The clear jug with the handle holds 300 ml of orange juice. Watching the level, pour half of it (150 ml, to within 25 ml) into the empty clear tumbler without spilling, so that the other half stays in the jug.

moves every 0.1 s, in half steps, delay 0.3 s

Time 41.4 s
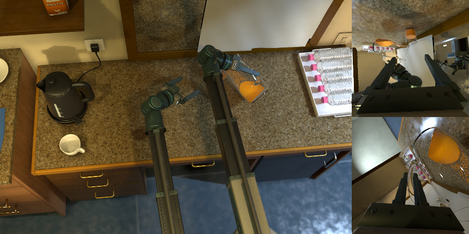C565 R599841460589545493467574559014e548812439 L526842448560547565427500568080e494812382

hold
R498492496
hold
hold
R498488496 L500490496
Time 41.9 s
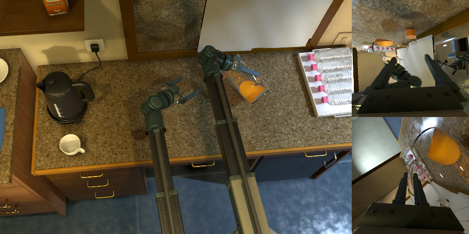C565 R599841460589544493467574559014e548812439 L526842448560547565427500568080e494812382

R498476496e499484503 L500476496e501484502
R498458496e499468503 L500460496e499468503
R500448496e499458503 L500450496e500458504
R500450496e501458502 L501452497e500458504
R499462498e499470503 L501464497e500470504
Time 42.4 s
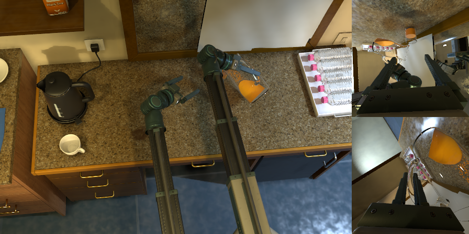C565 R599837460589544493467574558014e548808439 L526838448560547565427500568080e494808382

hold
hold
hold
R500492496
hold
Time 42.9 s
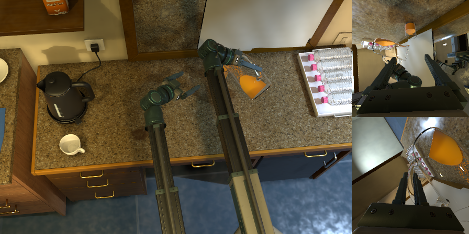C565 R599831460589545493467574559014e548802439 L527832448560547565427500568080e494802382

R500494496503500501500
R504500494507500506500
R509510491509498511500
R517520490514498516500
R524528489518500520500
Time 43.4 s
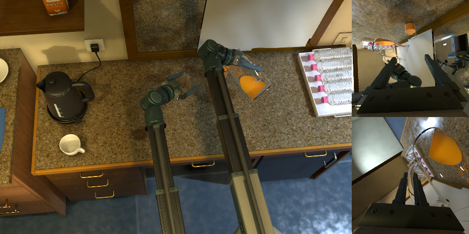C565 R599832460589546494466572560014e548802438 L527832448560547565427500568080e494802382

R529534491522502525500
R530534493525504526500
R531532495525506526500
R528528498525508526500
R528524503527510525500
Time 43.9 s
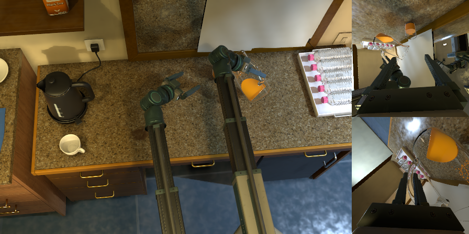C565 R606842458578562504455553572014e560802430 L527832448560547565427500568080e494802382

R527520505527512525500
R526516508526512523500
R525512511528512522500
R522508514530514522500
R521504517530516522500
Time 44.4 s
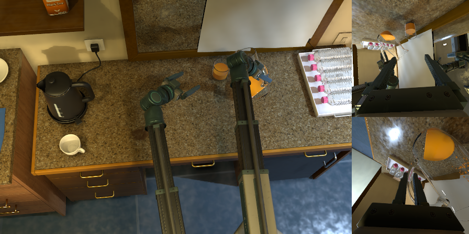C565 R614850460564575513454525585014e574802426 L527832448560547565427500568080e494802382

R516498521531516519500
R516494526532514516500
R515490528532514516500
R514486531532514516500
R513482534531514514500
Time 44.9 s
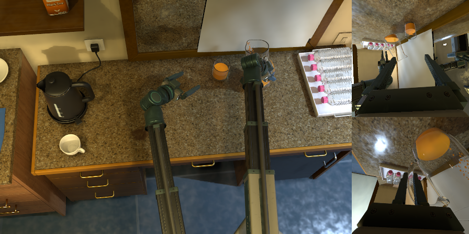C565 R619853466555580526465494593014e585802424 L527832448560547565427500568080e494802382

R510482531528512513500
R506482523522508510500
R503482516516504506500
R501484506511502504500
R500486500509502505500
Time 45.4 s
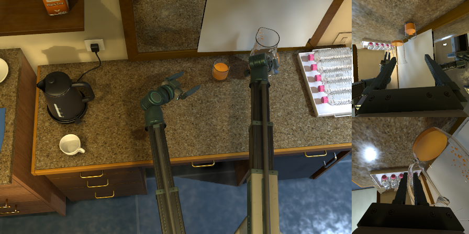C565 R623852474550578537477470593014e589802425 L527832448560547565427500568080e494802382

R500488496509500505500
hold
hold
hold
R497498497e497510499 L500504496e499510503
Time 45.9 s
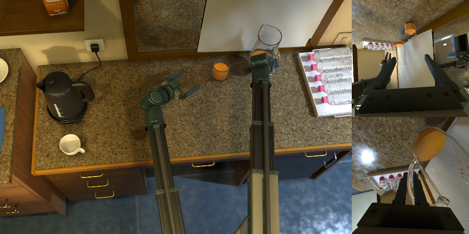C565 R623851476549577540479465591014e591802425 L527832448560547565427500568080e494802382

R498514496e499526498 L500520496e499526503
R499532498507500501500e503538501 L499538498e500538504
R499542498e503544503 L499548498e503544505
R499546498e504544505 L501550497e503544505
R498542496e503544501 L502546495e502544504
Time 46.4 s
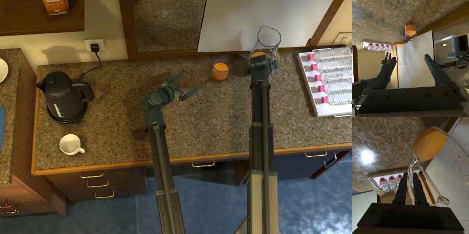C565 R623856476549577540479465592014e591807425 L526837448560547564427500568080e494807382

R498540496509500500500e502544499 L500544496e502544504
R498534496e498544496 L500538496e499544503
R500524496e495540494 L501526497e498540501
R498506496509500500500e499522498 L501510497e498522501
hold
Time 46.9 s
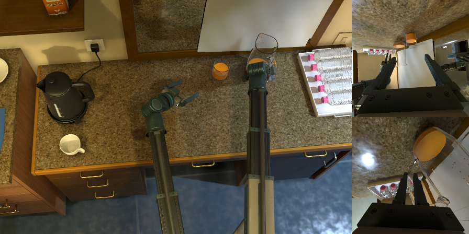C565 R623869476549578540480465592014e591820425 L526850448560548564427500568080e494820383

hold
hold
hold
R501494497497500499530
hold
